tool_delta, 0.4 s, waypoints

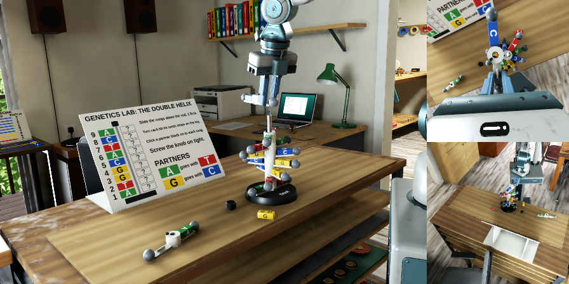R 133 111 937, -11 96 24, 92 1 38, 17. Camera 401, -1 22 98, 100 6 0

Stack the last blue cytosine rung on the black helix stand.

R497527509499499500483
